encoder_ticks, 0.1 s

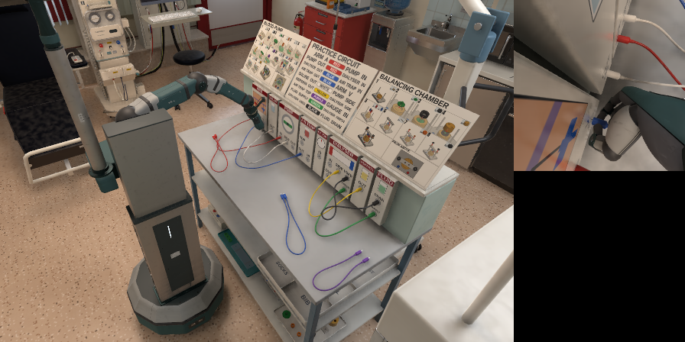R joints 80 74 56 27 123, 210 -736 912, 60 -52 -61, -69 4 -72, 1, tips 17 35 106, 19 56 108, 7 46 62. Torso joints 771. Base. Camera -1230 200 1978, 65 -41 -64, -53 -85 0
2959,2886,2689,2355,3444,1,17,35,106,19,56,108,7,46,62,771,0,0,2048

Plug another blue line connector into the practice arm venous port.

2960,2896,2659,2370,3443,0,22,53,96,23,39,96,7,46,63,772,0,0,2048
